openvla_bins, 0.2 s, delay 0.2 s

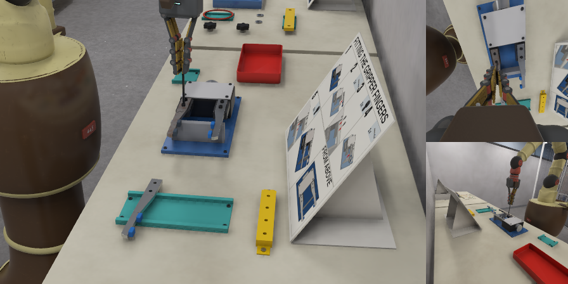R -73 -181 1338, -1 90 44, 96 13 -25, 4. Base. Camera 691, -1 -86 -50

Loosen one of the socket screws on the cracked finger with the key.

128 128 128 128 128 128 0 128 128 128
